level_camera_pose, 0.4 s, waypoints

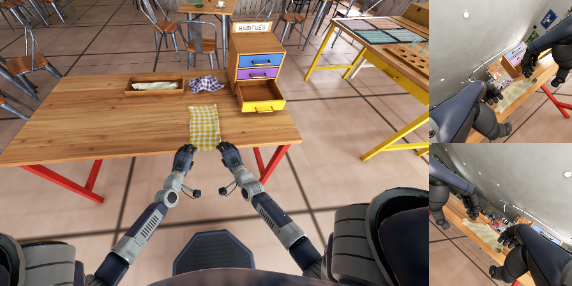R 32 653 401, -31 69 65, -29 -72 63, 53, tips 15 13 124, 21 81 125, 3 81 125, -13 82 122, -27 84 109. L -101 651 389, 18 70 69, -18 72 -67, 53, tips 15 -13 124, 21 -81 125, 4 -81 125, -12 -82 122, -28 -84 109. Base. Head -6 54. Camera 663, 0 81 58, 100 0 0
R508663350469569565471428563053t500500500i500500500m500500500r500500500l500500500 L475663347518570569482572433053t500500500i500500500m500500500r500500500l500500500 B500500500 E500500

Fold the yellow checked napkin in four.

R507664358470570565471428563053t500501500 L474664355519570569482572433053t500499500
